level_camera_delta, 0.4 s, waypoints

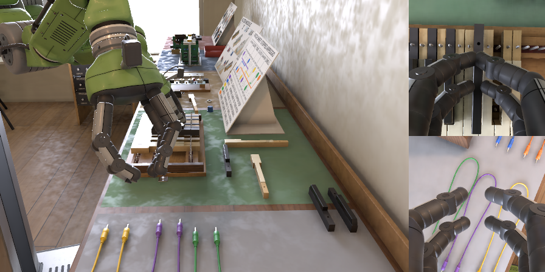R -77 226 393, 23 85 -47, -90 0 -44, 17, tips 19 -16 147, 18 16 146, -18 16 146, -18 -16 147. L -80 398 965, 45 89 1, 2 0 -100, 0, tips 18 3 145, 18 -6 145, -18 -9 147, -18 12 146. Base. Camera 486, 0 42 91, 100 0 0

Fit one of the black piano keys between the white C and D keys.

R500500500500500500501t500500500i500500500m500500500r500500500 L500507499t500473481i500539470m500543467r500457468 B500500500
